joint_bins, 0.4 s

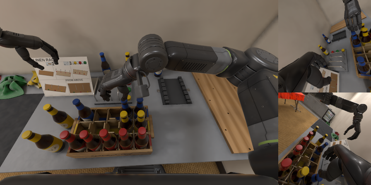R joints 88 22 -78 118 86 -59 10, 309 92 1088, 2 9 -100, 5 99 9, 41, tips 14 19 124, 21 75 125, 4 75 125, -13 76 121, -28 77 110. L joints 91 77 -71 92 117 -77 -39, 443 380 1144, 5 -7 -100, -57 82 -9, 40, tips 15 -19 125, 21 -74 125, 4 -74 126, -13 -75 122, -28 -76 110. Torso joints 344. Base. Head 0 52. Camera 72 2 1428, 61 0 -79, 0 -100 0

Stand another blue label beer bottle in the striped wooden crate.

132 140 125 111 113 126 155 110 128 128 128 128 128 128 128 128 128 128 128 128 128 128 128 127 128 128 128 128 129 128 107 128 128 128 128 128 128 128 128 128 128 128 128 128 128 128 129 128 128 128 128 128
